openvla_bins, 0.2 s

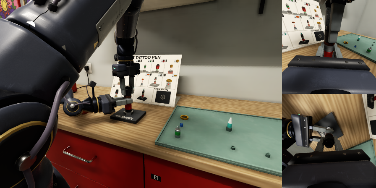R -59 -11 628, 2 96 29, 78 -20 59, 32. L -57 26 640, 92 -13 37, 39 25 -89, 29. Base. Camera 288, -3 -96 -29

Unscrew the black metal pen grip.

128 128 128 128 128 128 0 128 128 128 128 128 128 1 128 128 128
